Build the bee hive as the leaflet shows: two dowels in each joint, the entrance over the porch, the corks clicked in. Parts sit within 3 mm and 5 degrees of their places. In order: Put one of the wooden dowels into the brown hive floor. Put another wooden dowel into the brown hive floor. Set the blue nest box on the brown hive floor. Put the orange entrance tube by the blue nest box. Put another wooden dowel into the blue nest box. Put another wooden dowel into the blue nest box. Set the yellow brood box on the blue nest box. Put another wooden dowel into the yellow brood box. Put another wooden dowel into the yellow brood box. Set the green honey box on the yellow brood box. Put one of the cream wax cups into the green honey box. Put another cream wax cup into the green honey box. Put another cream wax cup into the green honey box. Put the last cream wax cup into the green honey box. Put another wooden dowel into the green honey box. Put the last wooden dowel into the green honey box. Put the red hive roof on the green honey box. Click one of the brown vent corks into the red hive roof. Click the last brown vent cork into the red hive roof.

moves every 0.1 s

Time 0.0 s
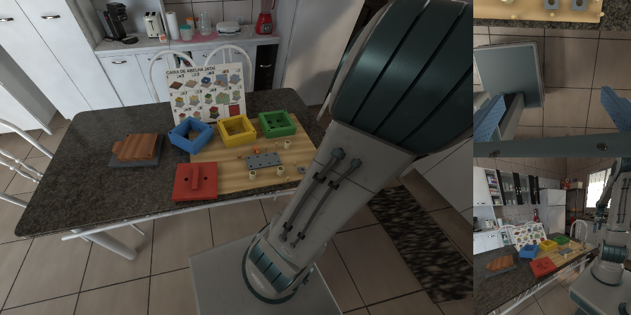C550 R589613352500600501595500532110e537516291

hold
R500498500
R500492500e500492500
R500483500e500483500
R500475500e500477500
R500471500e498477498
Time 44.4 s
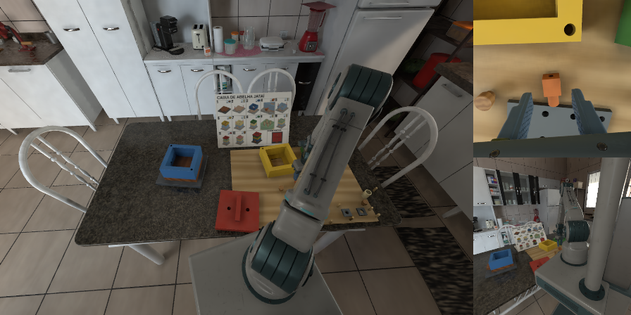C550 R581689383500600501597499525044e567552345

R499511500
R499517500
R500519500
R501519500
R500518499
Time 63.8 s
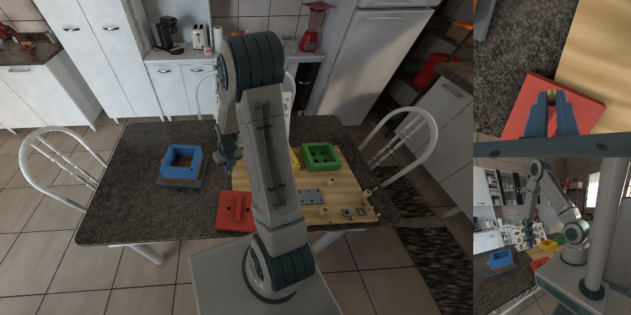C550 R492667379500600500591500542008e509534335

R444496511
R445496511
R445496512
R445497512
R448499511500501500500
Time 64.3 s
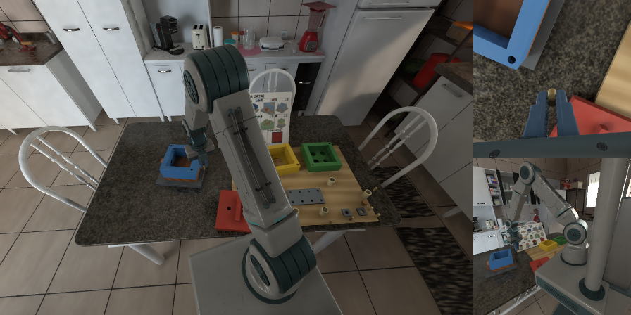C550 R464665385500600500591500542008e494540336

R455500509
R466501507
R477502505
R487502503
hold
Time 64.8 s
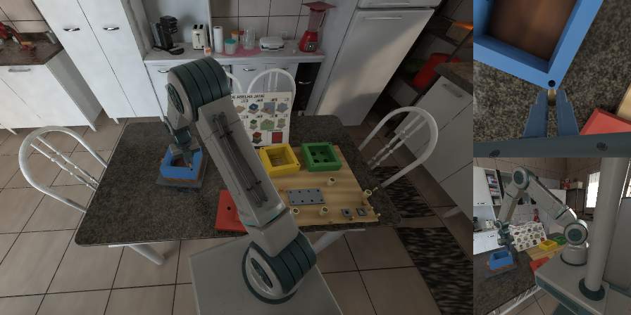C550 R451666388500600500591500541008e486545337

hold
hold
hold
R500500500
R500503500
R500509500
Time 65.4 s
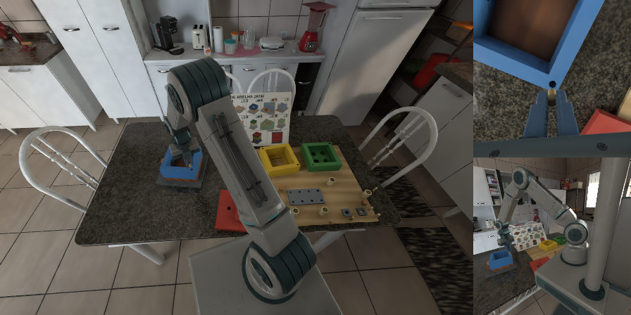C550 R450667388500600500591500541008e486545337

R501514500499500499500
R501514500
R500511500
R500508500
R500507500
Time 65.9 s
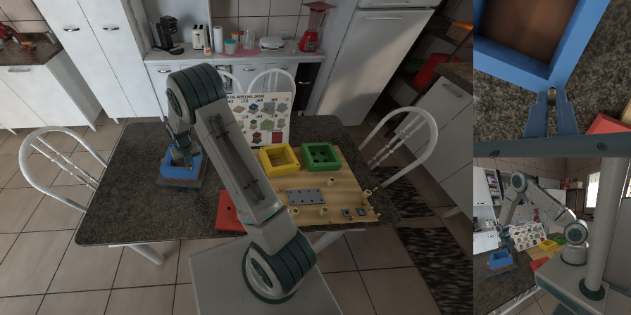C550 R451673388500600499591500541008e484549340

R500508500
R500508500
R500508500
R500506500
hold
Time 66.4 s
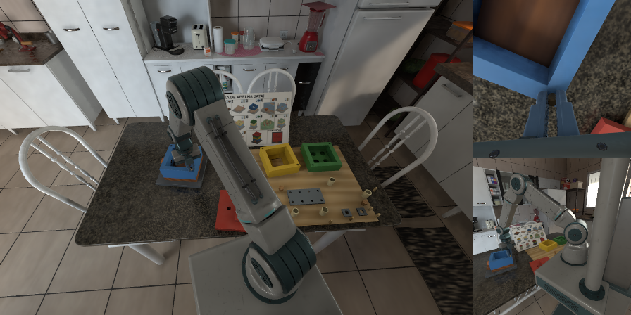C550 R450676388500600499591500541008e483551341

hold
R500501500500500500536
hold
hold
hold
R501498500
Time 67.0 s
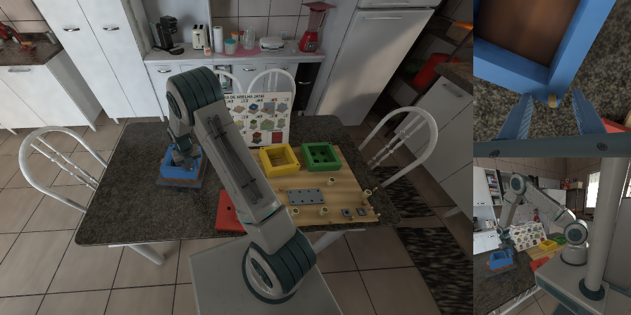C550 R450676388501600499591500541044e482551341

R500491500
R501484500
R507481499
R516483497
R530487494
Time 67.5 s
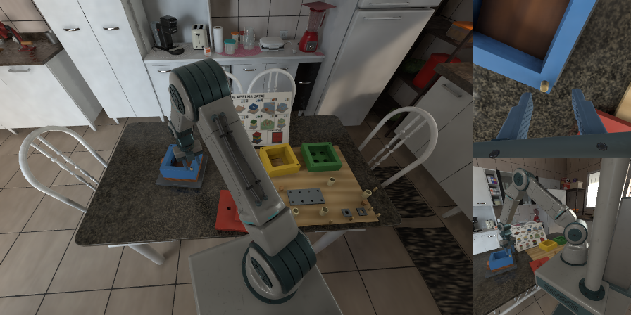C550 R455669387500600499591500541044e486547338

R541491490
R551494488501500500500
R554496486501500501500
R556498485501500501500
R556500485
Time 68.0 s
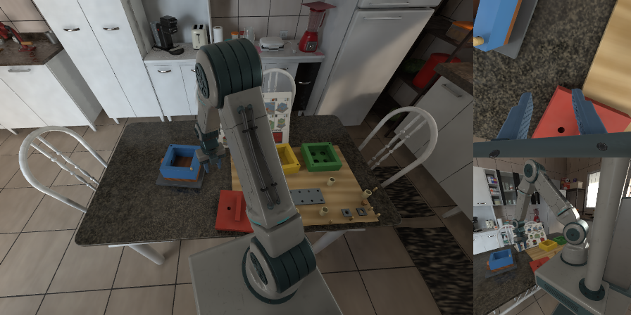C550 R480667380499600501591500541044e500537335

R557501486501500500500
R556501485501500500500
R556502484501500500500
R556502485501499500500
R556503485501500500500
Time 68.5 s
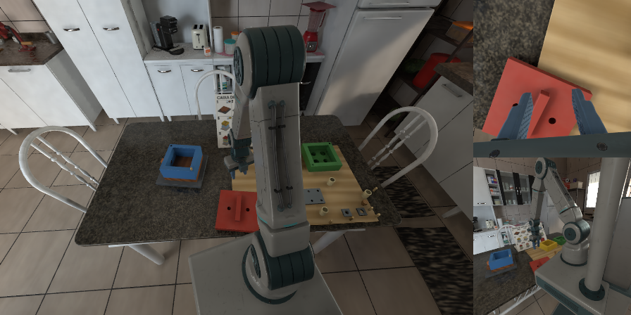C550 R509668372499600503591500542044e516531333

R556504485501500501500
R556505484501500501500
R556504484
R555504484501500500500
R555505485502500500500
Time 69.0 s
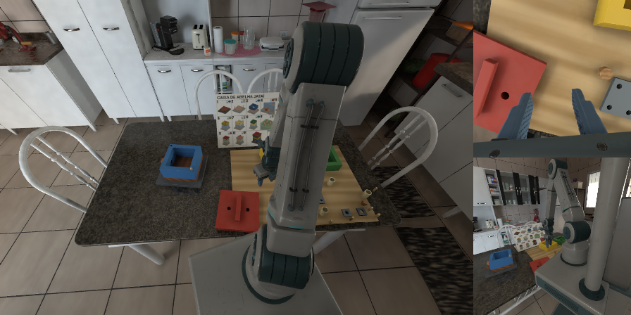C550 R537670364498600505591500542044e535530331

R555506484
R555506485501500501500
R555506484
R555506484501500500500
R555507484502500500500
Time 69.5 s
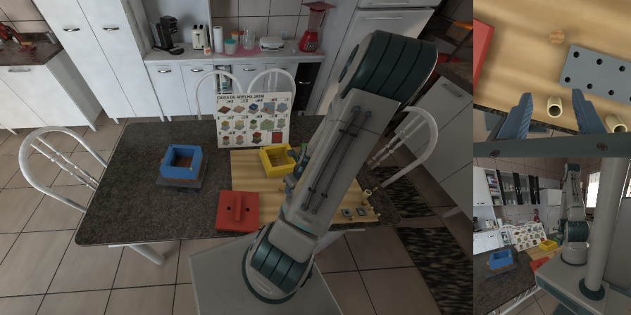C550 R565673356497600507591500542044e557532325

R555507485
R555508484501500501500
R555508484501500501500
R554509484
R555509484502500500500
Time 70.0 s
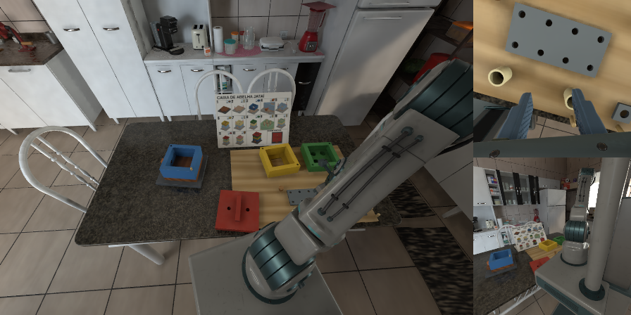C550 R593678347496599509591500542044e579537314

R554510484
R555510483502500500500
R554511484
R552512484501500500500
R546514486501500500500
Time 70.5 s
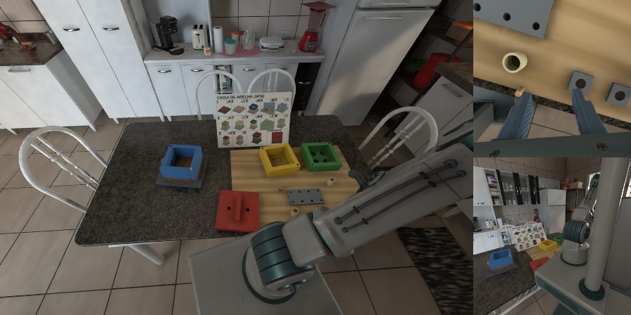C550 R620683339495599512591500542044e595547300

R538514488501500500500
R526512491
R515510494
R506506497
hold
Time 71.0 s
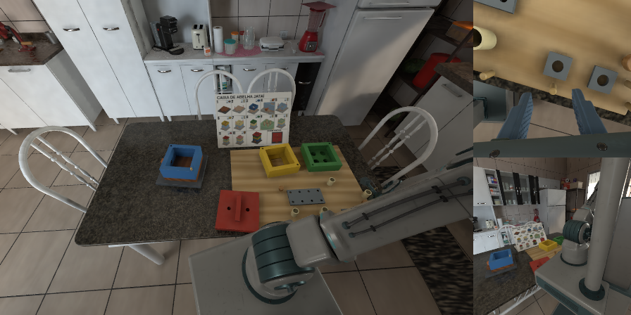C550 R630688335495599513591499542044e603555295

hold
hold
R500506501
R500513500
R500518500
R500519500
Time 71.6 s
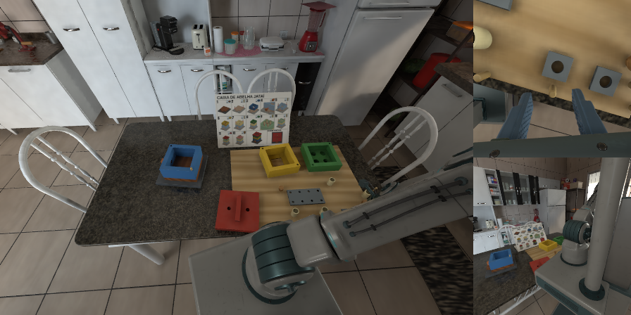C550 R630692335495599512591499542044e605558297

R500516501
R499512500
R500506500
hold
hold
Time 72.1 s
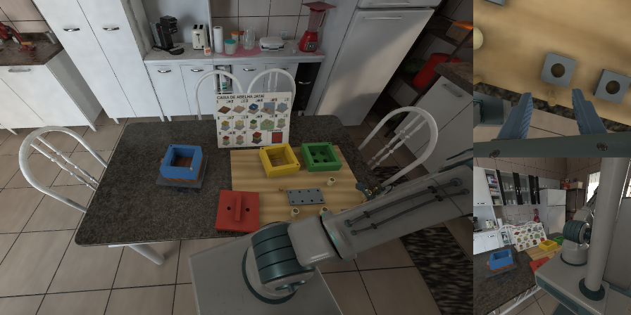C550 R630697335495599513591499542044e607561298

hold
R500499500500500500460
R500499500500500500460
R500500500501500500460
R500500500501500500485
hold
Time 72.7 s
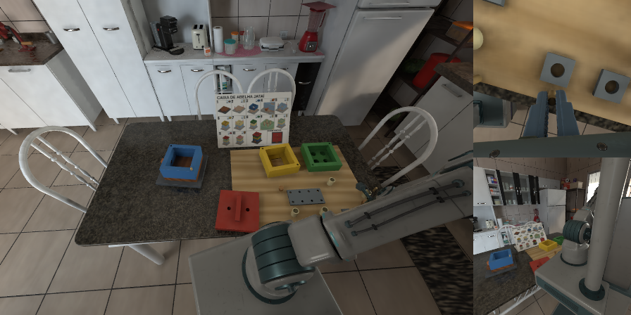C550 R630697335495599513591499542008e607561298

hold
R499496500
R499489500499500500500
R494482503
R484480507
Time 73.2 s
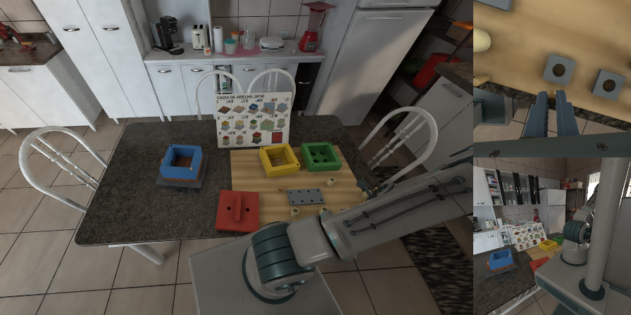C550 R628692336495599513591499542008e605558298

R471480512
R459480517
R452481520
R448483521
R447486522
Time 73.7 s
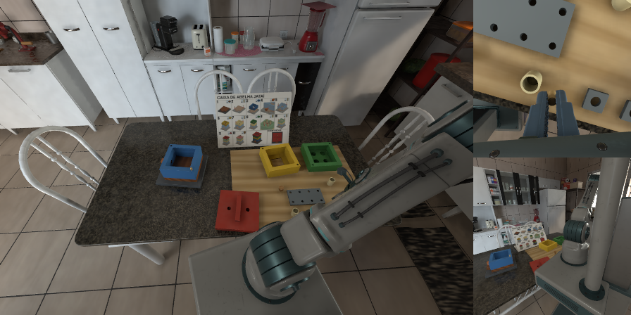C550 R606683345495599513591499542008e593546306

R447487522
R447488522
R447488522
R446489522
R446490522
